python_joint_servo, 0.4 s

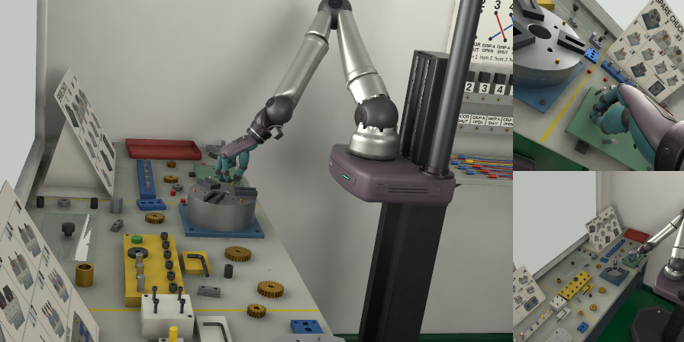R joints 74 46 60 136 44 -26 -82, 419 -77 44, 0 0 -100, 100 0 0, 0, tips 15 42 123, 23 47 123, 6 58 126, -10 43 56, -22 42 51. Torso joints 705. Base. Camera 829 1627 631, -26 -92 -30, -97 23 11
arm.servo_j([1.286, 0.796, 1.041, 2.375, 0.776, -0.450, -1.439])
arm.gripper.move(0.000)
arm.move_thumb(0.015, 0.042, 0.123)
arm.move_index(0.023, 0.047, 0.123)
arm.move_middle(0.006, 0.058, 0.126)
arm.move_ring(-0.010, 0.043, 0.056)
arm.move_little(-0.022, 0.042, 0.051)
torso.move(0.705)
base.move(0.000, 0.000, 0.000)

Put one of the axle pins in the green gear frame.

arm.servo_j([1.277, 0.816, 1.032, 2.371, 0.766, -0.459, -1.437])
arm.move_thumb(0.018, 0.065, 0.112)
arm.move_index(0.021, 0.042, 0.120)
arm.move_middle(0.005, 0.043, 0.118)
arm.move_little(-0.021, 0.041, 0.051)
